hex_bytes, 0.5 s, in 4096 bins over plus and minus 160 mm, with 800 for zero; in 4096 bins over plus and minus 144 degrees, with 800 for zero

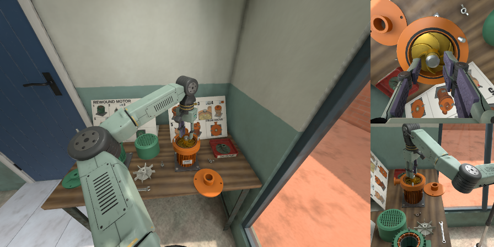R 7 394 491, 0 100 0, -86 0 51, 39. Base. Camera 599, 0 56 83, 100 0 0

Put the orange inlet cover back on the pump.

A4747A6A38CE78A5876DD800800800
